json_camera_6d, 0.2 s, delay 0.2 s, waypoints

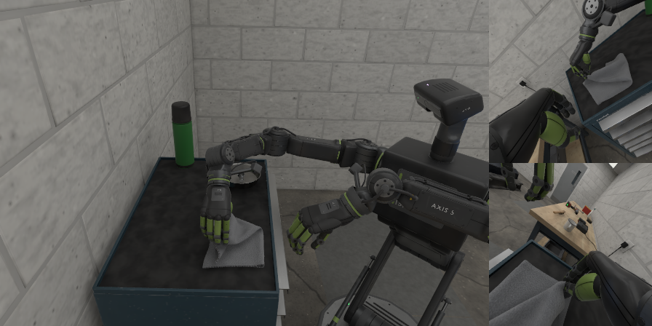R -56 200 857, -1 95 30, -1 30 -95, 0, tips 12 41 124, 21 53 126, 3 54 126, -12 47 121, -28 49 109. L 144 187 754, -19 85 49, 98 16 9, 26, tips 15 -26 124, 21 -67 125, 4 -68 125, -13 -68 122, -27 -69 110. Camera 673, 2 -87 -49
{"right": {"position": [-0.056, 0.200, 0.857], "rotation": [1.000, 0.013, -0.007, -0.010, 0.304, -0.953], "gripper": 0.000, "thumb": [0.012, 0.041, 0.124], "index": [0.021, 0.053, 0.126], "middle": [0.003, 0.054, 0.126], "ring": [-0.012, 0.047, 0.121], "little": [-0.028, 0.049, 0.109]}, "left": {"position": [0.144, 0.187, 0.754], "rotation": [-0.001, -0.496, 0.869, 0.982, 0.162, 0.094], "gripper": 0.026, "thumb": [0.015, -0.026, 0.124], "index": [0.021, -0.067, 0.125], "middle": [0.004, -0.068, 0.125], "ring": [-0.013, -0.068, 0.122], "little": [-0.027, -0.069, 0.110]}}

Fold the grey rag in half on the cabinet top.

{"right": {"position": [-0.035, 0.231, 0.864], "rotation": [1.000, 0.017, -0.011, -0.016, 0.315, -0.949], "gripper": 0.000, "thumb": [0.020, 0.075, 0.106], "index": [0.019, 0.029, 0.115], "middle": [0.005, 0.042, 0.121], "ring": [-0.012, 0.047, 0.122], "little": [-0.028, 0.049, 0.109]}, "left": {"position": [0.144, 0.187, 0.754], "rotation": [-0.001, -0.497, 0.867, 0.981, 0.167, 0.096], "gripper": 0.026, "thumb": [0.015, -0.026, 0.124], "index": [0.021, -0.067, 0.125], "middle": [0.004, -0.068, 0.125], "ring": [-0.013, -0.068, 0.122], "little": [-0.027, -0.070, 0.110]}}
